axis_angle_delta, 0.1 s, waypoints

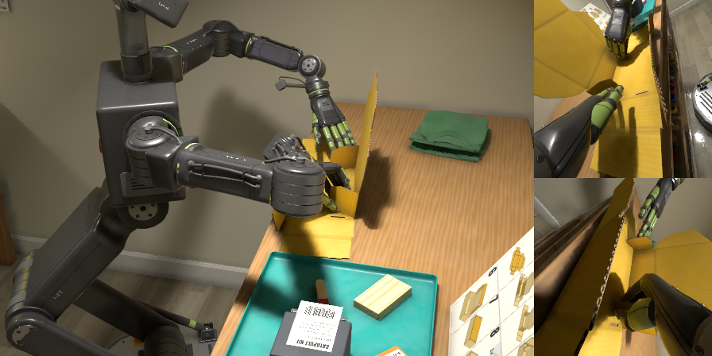R 443 -103 858, 43 -30 -85, 58 82 0, 0, tips 15 40 123, 18 52 125, 3 51 124, -13 49 121, -27 49 109. L 489 189 855, 1 -4 -100, -20 98 -4, 29, tips 55 -104 75, 27 -144 96, 3 -152 104, -18 -145 97, -39 -121 88. Base. Camera 66 -1422 1732, 14 85 -50, 98 -17 -2

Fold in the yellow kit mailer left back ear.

right position: 0.0 -0.2 -0.8; rotation: 0.08 0.98 -0.16 0.8; thumb: 0.4 2.9 -1.5; index: 0.1 -1.8 -0.8; middle: 0.1 -0.6 -0.4; ring: 0.0 -0.2 -0.1; little: 0.0 0.0 0.0
left position: -0.6 -0.6 0.0; rotation: -0.05 -0.01 1.00 2.9; gripper: 3.0; thumb: 0.0 0.0 0.0; index: 0.0 0.1 0.1; middle: 0.1 -0.2 -0.2; ring: 0.0 0.1 0.1; little: 0.0 -0.2 -0.3
base: 0.0 0.0 0.0
